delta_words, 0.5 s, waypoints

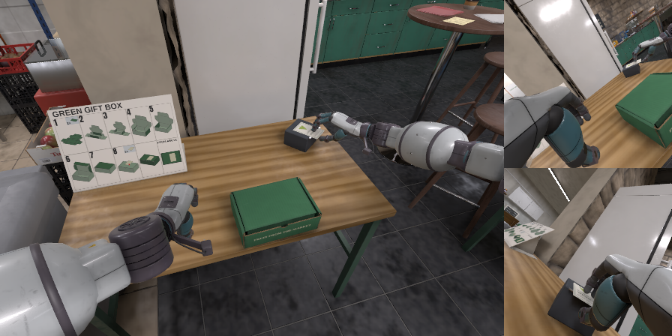R 275 643 903, -57 71 42, -57 -70 42, 31, tips 22 32 153, 30 83 154, 6 83 155. L -168 547 407, -1 94 34, 3 34 -94, 57, tips 21 -19 153, 30 -97 155, 6 -97 154. Base. Camera 1505, -1 68 73, 100 1 0

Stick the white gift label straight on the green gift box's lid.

R near 1 tipaway 0 close 9t500504500i500496500m500494499 L right 0 open 1t500500500i500500500m500500500 B500500500
